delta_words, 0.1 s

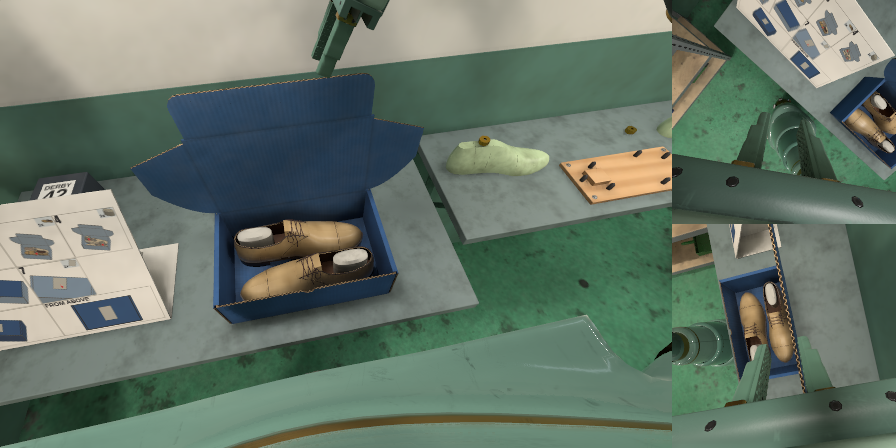R -18 237 427, -41 91 -9, -20 0 98, 30. L -489 196 45, -4 99 16, 76 -7 65, 30. Base. Head -12 57. Camera 677, 0 84 54, 100 0 0

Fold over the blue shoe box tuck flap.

R left 2 down 1 away 6 tipaway 0 L right 0 B500500500 E499500
